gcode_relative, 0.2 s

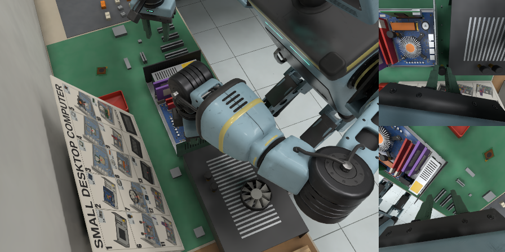R 401 -278 956, -1 0 -100, 70 -71 -1, 43. L 473 48 921, 0 0 -100, 37 93 0, 17. Base. Camera 668 400 1641, -24 -45 -86, -87 50 -2

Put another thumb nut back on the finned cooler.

T2 G91 G1 X-3.8 Y-21.8 Z0.2 A-0.3 B0.0 C22.4 S13.5
